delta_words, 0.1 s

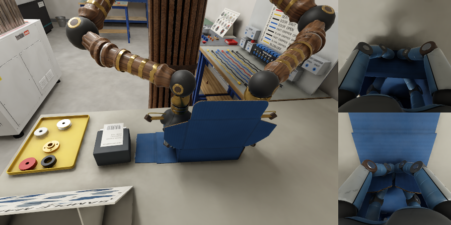R 57 530 433, 1 100 -1, 63 0 77, 4, tips 0 -12 176, 10 -1 175, -1 12 176, -10 1 175. L 294 516 446, -1 100 6, 77 5 -63, 21, tips 0 21 171, 18 4 169, -4 -19 170, -19 -4 171. Base. Camera 549, 4 64 76, 100 -6 0

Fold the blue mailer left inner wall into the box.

R left 1 down 13 away 1 tipaway 0 close 4t500515491i477501485m501477485r522499485 L right 3 down 8 away 1 tipaway 1 close 15t500496498i491497496m504511493r512505493 B500500500
